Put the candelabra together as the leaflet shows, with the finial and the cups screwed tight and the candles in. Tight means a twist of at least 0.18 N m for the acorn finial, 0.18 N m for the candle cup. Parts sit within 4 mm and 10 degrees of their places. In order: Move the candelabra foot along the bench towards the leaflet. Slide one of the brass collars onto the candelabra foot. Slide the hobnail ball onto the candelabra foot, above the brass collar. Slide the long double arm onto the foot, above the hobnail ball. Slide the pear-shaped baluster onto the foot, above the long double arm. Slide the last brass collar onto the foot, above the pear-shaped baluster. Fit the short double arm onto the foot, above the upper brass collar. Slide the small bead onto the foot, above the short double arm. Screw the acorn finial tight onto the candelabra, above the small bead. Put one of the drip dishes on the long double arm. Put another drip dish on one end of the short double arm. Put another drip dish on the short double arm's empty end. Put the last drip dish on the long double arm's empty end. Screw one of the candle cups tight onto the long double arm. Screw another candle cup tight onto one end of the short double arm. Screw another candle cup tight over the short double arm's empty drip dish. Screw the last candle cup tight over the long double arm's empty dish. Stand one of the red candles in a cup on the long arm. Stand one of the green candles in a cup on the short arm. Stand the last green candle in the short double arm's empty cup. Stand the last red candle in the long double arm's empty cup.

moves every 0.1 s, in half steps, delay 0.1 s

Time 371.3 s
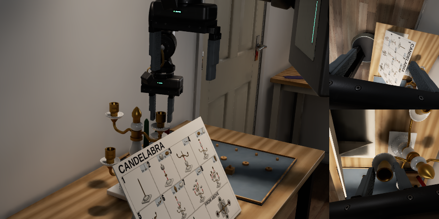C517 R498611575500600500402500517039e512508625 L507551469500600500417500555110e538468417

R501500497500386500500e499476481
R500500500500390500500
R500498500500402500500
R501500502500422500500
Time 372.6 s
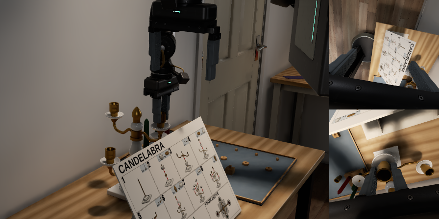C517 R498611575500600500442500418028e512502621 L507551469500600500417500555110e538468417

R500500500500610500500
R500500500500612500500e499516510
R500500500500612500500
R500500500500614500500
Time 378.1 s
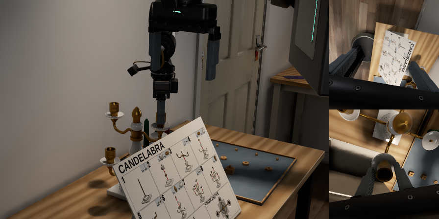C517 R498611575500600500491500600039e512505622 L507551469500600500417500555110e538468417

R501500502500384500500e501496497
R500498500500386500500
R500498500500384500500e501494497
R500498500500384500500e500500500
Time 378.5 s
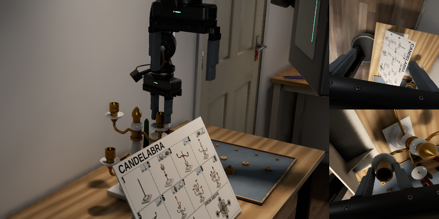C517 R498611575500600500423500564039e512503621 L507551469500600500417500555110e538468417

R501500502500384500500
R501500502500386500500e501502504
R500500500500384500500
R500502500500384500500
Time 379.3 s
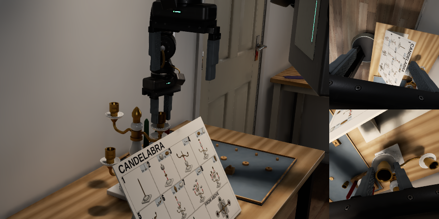C517 R498611575500600500439500421039e512500619 L507551469500600500417500555110e538468417

hold
hold
R501500502500500500478
hold
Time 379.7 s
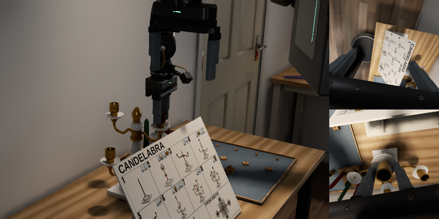C517 R498611575500600500457500410039e512499618 L507551469500600500417500555110e538468417

hold
hold
hold
hold
R500500500500524500500
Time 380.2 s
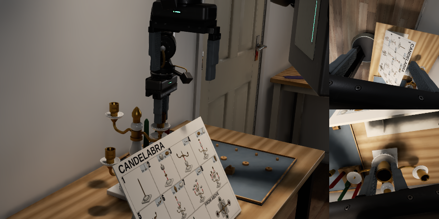C517 R498611575500600500457500410029e512499618 L507551469500600500417500555110e538468417

R500500500500568500500
R500500500500604500500
R500500500500616500500
R500500500500616500500
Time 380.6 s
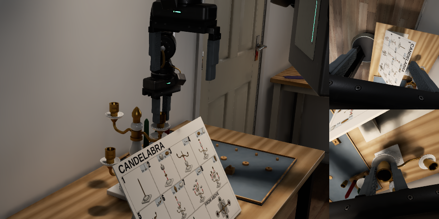C517 R498611575500600500426500433029e512502620 L507551469500600500417500555110e538468417

R500500500500618500500
R500500500500618500500
R500500500500616500500e499518510
R501500502500618500500
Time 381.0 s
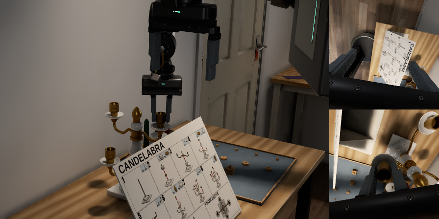C517 R498612575500600500400500508029e512507623 L507551469500600500417500555110e538468417

R503500501500618500500
R503500501500618500500
R502500499500618500500e500518507
R502500499500618500500
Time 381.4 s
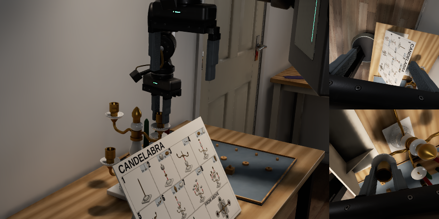C517 R498612575500600500436500577029e512511626 L507551469500600500417500555110e538468417

R502500499500618500500
R500500500500616500500
R502500499500618500500e501518512
R500500500500616500500
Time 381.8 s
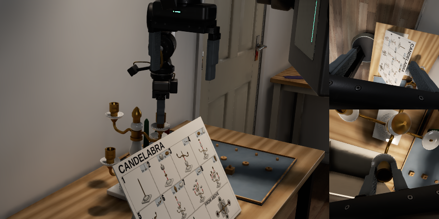C517 R498612575500600500513500599029e512515627 L507551469500600500417500555110e538468417

R500500500500618500500
R500500500500618500500e500498500
R500500500500620500500
R500498500500618500500e501500502
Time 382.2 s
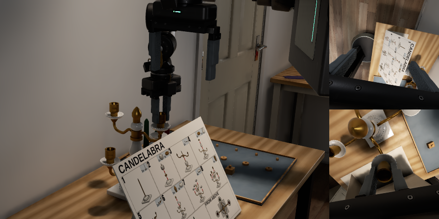C517 R498612575500600500580500559029e512518628 L507551469500600500417500555110e538468417

R500498500500618500500e501502502
R500498500500616500500e501494497
R500498500500618500500 Le502494499
R500498500500616500500
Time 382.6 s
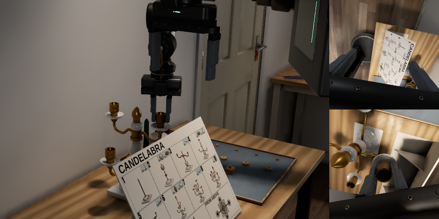C517 R498612575500600500598500482029e512517629 L507551469500600500417500555110e538468417

R499498498500616500500e499494496
R499498498500618500500
R499498498500618500500e501500497
R500498500500596500500
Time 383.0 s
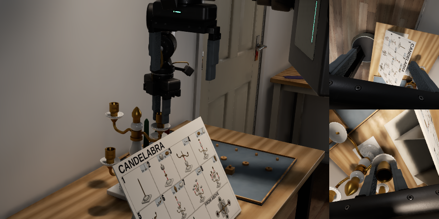C517 R498612575500600500556500417029e512518628 L507551469500600500417501555110e538468417

R500498500500552500500
hold
hold
hold
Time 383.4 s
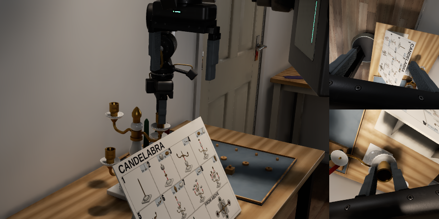C517 R498612575500600500515500401029e512519629 L507551469500600500417500555110e538468417

R500498500500500500514
R500498500500500500510
hold
R500500500
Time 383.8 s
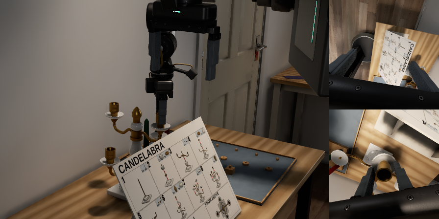C517 R498611575500600500515500401039e512519629 L507551469500600500417500555110e538468417

R500500500500476500500
R500502500500432500500
R500500500500396500500
R501500502500384500500e499478491
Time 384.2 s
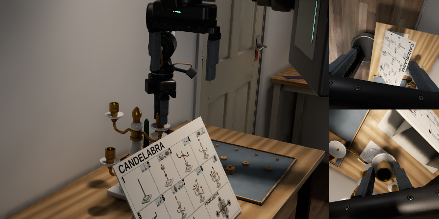C517 R498612575500600500543500410039e512518629 L507551469500600500417500555110e538468417

R503500501500382500500
R502498499500382500500
R502500499500382500500e499478491
R500500500500382500500
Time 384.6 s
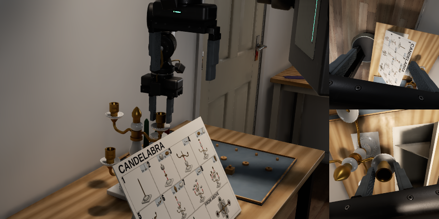C517 R498612575500600500595500469039e512514627 L507551469500600500417501555110e538468417

R500500500501382502500
R500500500500382500500
R501500502500382500500e501474490
R500500500500382500500
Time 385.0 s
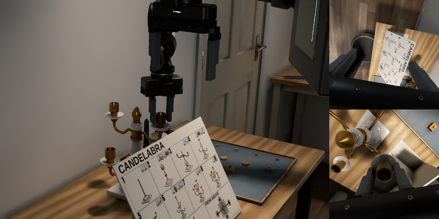C517 R498612575500600500588500547039e512511625 L507551469500600500417500555110e538468417

R500500500500380500500
R500498500500384500500
R501498502500382500500e501476487
R502498499500382500500
